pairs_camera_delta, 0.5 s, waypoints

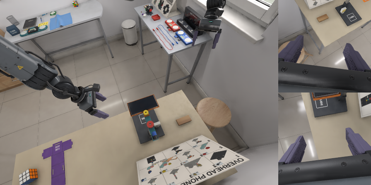R -171 71 608, 51 43 74, 28 74 -62, 94. L 349 -259 678, -17 95 26, -94 -23 25, 94. Base. Camera 818, -10 -51 -86

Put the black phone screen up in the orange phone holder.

R: position x=-2 y=+0 z=+0 rotation rx=-0.1 ry=+0.2 rz=+0.0 | L: position x=+0 y=+0 z=+0 | base forward=+0 left=+0 turn_left=+0.0
